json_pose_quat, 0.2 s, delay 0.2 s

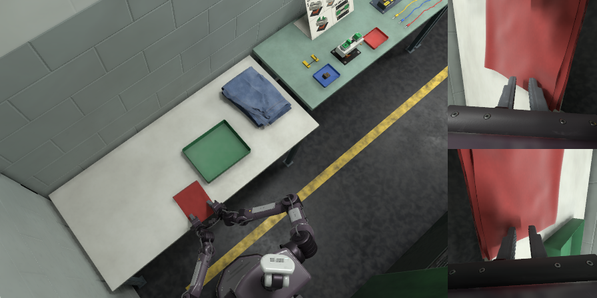R 573 -71 26, 76 8 -64, 64 2 77, 19. L 570 59 28, 77 -6 -64, -64 0 -77, 19. Base. Camera 145 190 2206, 28 -23 -93, -62 -78 1
{"right": {"position": [0.573, -0.071, 0.026], "rotation": [0.276, 0.621, 0.659, 0.323], "gripper": 0.019}, "left": {"position": [0.570, 0.059, 0.028], "rotation": [0.283, -0.630, 0.649, -0.319], "gripper": 0.019}, "base": [0.000, 0.000, 0.000]}

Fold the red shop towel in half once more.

{"right": {"position": [0.561, -0.073, 0.024], "rotation": [0.275, 0.621, 0.660, 0.321], "gripper": 0.020}, "left": {"position": [0.558, 0.060, 0.023], "rotation": [0.282, -0.631, 0.650, -0.315], "gripper": 0.020}}
